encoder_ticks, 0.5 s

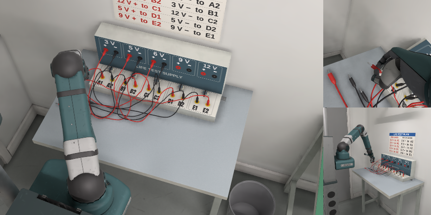R joints -32 50 100 -7 8, 571 340 90, -3 8 -100, 90 43 0, 0, tips 17 37 105, 19 56 108, 6 44 63. Torso joints 706. Base. Camera -316 -374 1517, 52 20 -83, 36 -93 0
1687,2611,3183,1971,2141,0,17,37,105,19,56,108,6,44,63,706,0,0,2048

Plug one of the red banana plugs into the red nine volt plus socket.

1756,2490,3220,2109,2276,0,20,51,97,22,42,99,6,44,62,706,0,0,2048
